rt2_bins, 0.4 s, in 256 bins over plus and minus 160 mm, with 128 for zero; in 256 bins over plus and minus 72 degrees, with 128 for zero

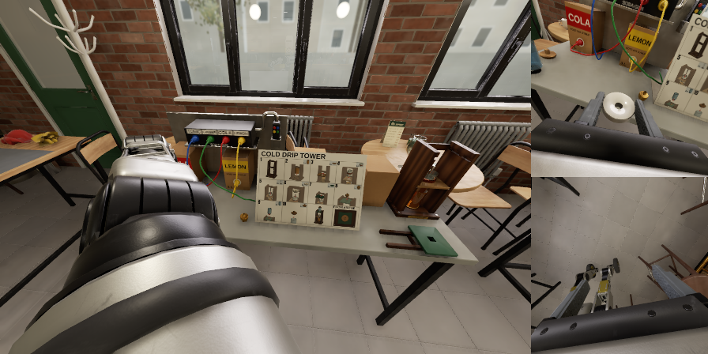R 324 -301 325, 0 0 -100, 0 -100 0, 110. L 105 485 117, 44 83 -36, 89 -46 3, 52. Base. Head 60 35. Camera 84 76 588, 41 71 -58, 87 -50 0

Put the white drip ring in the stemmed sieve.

0 128 128 128 128 128 128 0 127 123 131 128 128 128 157 128 128 128 128 128
